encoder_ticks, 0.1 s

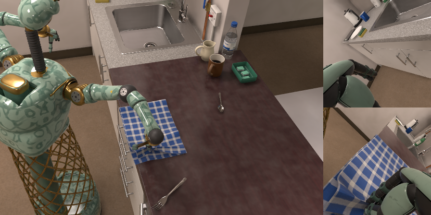R joints 156 61 -116 61 -119 110 20, 68 -513 32, 0 0 -100, 80 60 0, 0, tips 13 26 103, 17 35 103, 4 34 103. L joints 154 56 59 138 93 86 -87, 329 190 106, 0 0 -100, -94 -34 0, 81, tips 13 10 103, 18 -89 104, 3 -89 105. Torso joints 683. Camera -709 -927 1173, 63 30 -72, 48 -88 5
3821,2745,725,2743,690,3303,2273,0,13,26,103,17,35,103,4,34,103,3806,2687,2718,3614,3111,3022,1057,81,13,10,103,18,-89,104,3,-89,105,683

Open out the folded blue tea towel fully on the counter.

3793,2669,739,2796,674,3326,2273,0,17,59,86,14,15,89,5,26,97,3807,2692,2717,3616,3110,3023,1055,81,13,10,103,18,-89,104,3,-89,105,683
